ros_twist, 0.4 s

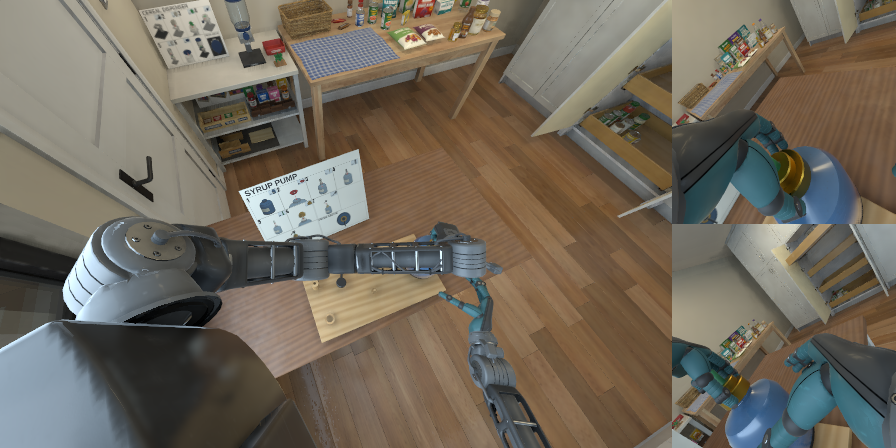R 570 -53 984, 6 96 -28, 100 -6 0, 96, tips 15 -12 123, 21 106 124, 4 106 125, -13 107 122. L 600 64 1008, 0 -1 -100, -75 -66 1, 67, tips 15 -7 125, 24 -90 125, 6 -89 125, -10 -40 65. Base. Camera 196 50 1668, 25 36 -90, 82 -58 0

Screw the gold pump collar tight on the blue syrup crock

right_twist: {linear: {x: 0.000, y: 0.000, z: 0.000}, angular: {x: 0.00, y: 0.00, z: 0.00}}
right_gripper: {position: 0.096}
right_thumb: {thumb_x: 0.000, thumb_y: 0.000, thumb_z: 0.000}
right_index: {index_x: 0.000, index_y: 0.000, index_z: 0.000}
right_middle: {middle_x: 0.000, middle_y: 0.000, middle_z: 0.000}
right_ring: {ring_x: 0.000, ring_y: 0.000, ring_z: 0.000}
left_twist: {linear: {x: -0.001, y: 0.001, z: 0.001}, angular: {x: 0.01, y: -0.01, z: 0.06}}
left_gripper: {position: 0.071}
left_thumb: {thumb_x: 0.000, thumb_y: 0.000, thumb_z: 0.000}
left_index: {index_x: 0.000, index_y: 0.000, index_z: 0.000}
left_middle: {middle_x: 0.000, middle_y: 0.000, middle_z: 0.000}
left_ring: {ring_x: 0.000, ring_y: 0.000, ring_z: 0.000}
cmd_vel: {linear: {x: 0.000, y: 0.000}, angular: {z: 0.000}}
